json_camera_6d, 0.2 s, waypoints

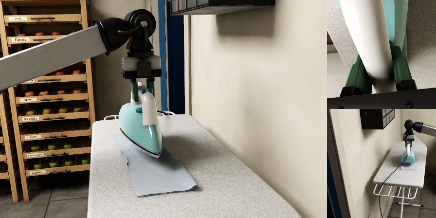R -55 -36 867, 3 97 24, 97 -9 24, 29. Camera 1201, -3 -97 -23
{"arm": {"position": [-0.055, -0.036, 0.867], "rotation": [-0.250, -0.221, 0.943, 0.968, -0.091, 0.235], "gripper": 0.029}}

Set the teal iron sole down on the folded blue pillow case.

{"arm": {"position": [-0.054, -0.018, 0.845], "rotation": [-0.265, -0.214, 0.940, 0.964, -0.091, 0.251], "gripper": 0.000}}
